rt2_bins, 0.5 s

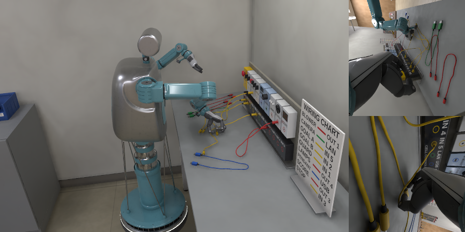R 438 -131 4, -8 -66 -74, 99 -12 0, 12, tips 18 28 106, 17 66 108, 7 43 74. L 438 349 228, 68 1 -74, -1 100 0, 12, tips 17 -28 106, 17 -66 108, 6 -44 74. Base. Camera 142 -1714 921, 3 90 -44, 99 -8 -9

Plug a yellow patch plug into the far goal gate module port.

0 128 128 126 128 128 128 243 128 132 128 127 124 128 128 128 128 128 128 128 128 128 128 223 128 128 128 128 128 128 128 128 128 128 128 128
